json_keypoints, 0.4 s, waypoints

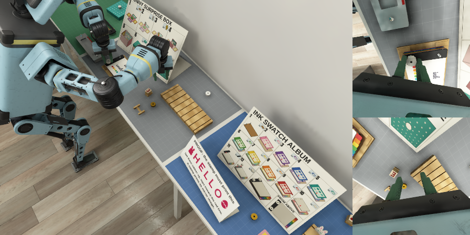R 501 -470 112, 0 0 -100, 87 -50 0, 46. L 372 -158 54, 0 0 -100, 91 -41 0, 24. Base. Camera 7 -1226 1168, 33 42 -84, 79 -61 0
{"right": {"points": [501.2, -469.7, 232.1, 472.4, -453.2, 112.2, 529.5, -486.3, 112.0]}, "left": {"points": [373.0, -157.9, 174.2, 392.8, -167.1, 54.2, 352.2, -149.1, 54.3]}, "base": [0.0, 0.0, 0.000]}

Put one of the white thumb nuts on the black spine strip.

{"right": {"points": [501.1, -469.5, 232.1, 472.3, -452.9, 112.1, 529.4, -486.0, 112.0]}, "left": {"points": [373.0, -157.7, 170.9, 388.1, -169.2, 50.8, 356.7, -146.9, 50.9]}}
